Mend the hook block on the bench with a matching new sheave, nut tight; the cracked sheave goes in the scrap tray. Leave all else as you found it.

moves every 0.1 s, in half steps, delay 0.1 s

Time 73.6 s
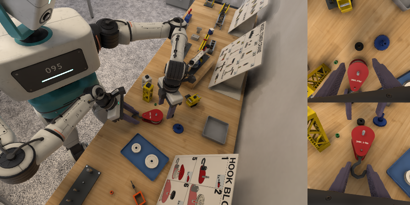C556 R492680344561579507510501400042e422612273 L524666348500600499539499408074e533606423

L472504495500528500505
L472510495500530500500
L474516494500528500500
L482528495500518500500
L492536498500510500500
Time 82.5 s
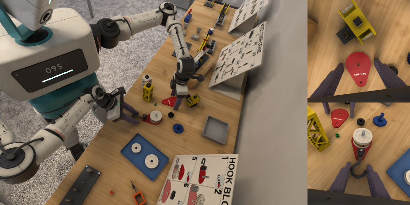C556 R492680344561579507510501400042e422612273 L541681373500600500508500400084e522600445

L500458500
L498452497
L490452490
L479456480501500502497
L470468470
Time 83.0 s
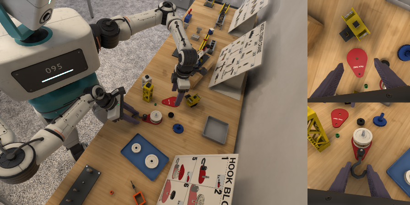C556 R492680344561579507510501400042e422612273 L540669372500600500508500400084e522600445

L464482464500500500496
L461492461
L460498459
L460502459
L459502458499500503497
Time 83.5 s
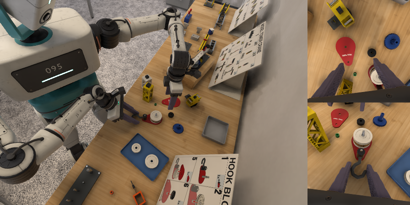C556 R492680344561579507509501400042e422612273 L530666362500600500508500400080e527602438

L461500457e524504457
L462500458500500500500e521506452
L462500458e520510455
L461508461e517510454
L471522469
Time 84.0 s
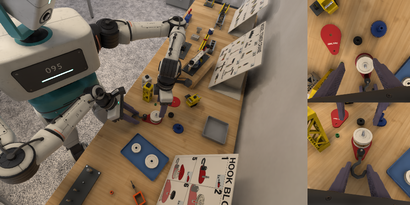C556 R492680344561579507510501400042e422612273 L519666350500600500508500400077e533605425

L483536478
L490540490
L496536498
L498526501
L501518502
